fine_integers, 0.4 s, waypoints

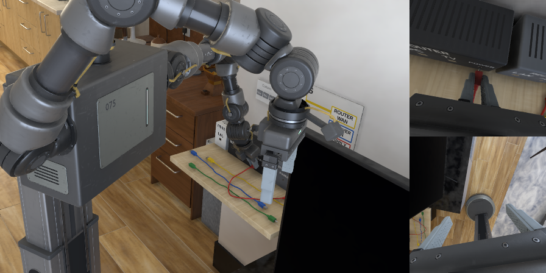R 521 -77 1331, 0 0 -100, 0 -100 0, 110. L 206 749 850, 22 45 -86, 90 -44 0, 14. Base. Camera 699 -789 1781, -38 81 -46, 89 45 6
52079,-7739,133130,-31413,-1,-1,11000,20578,74853,84957,-23709,-14743,-6432,1380,0,0,0

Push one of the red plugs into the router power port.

52137,-7611,133149,-31424,0,-17,11000,20826,75298,84738,-23768,-14765,-6351,10,5,0,-2
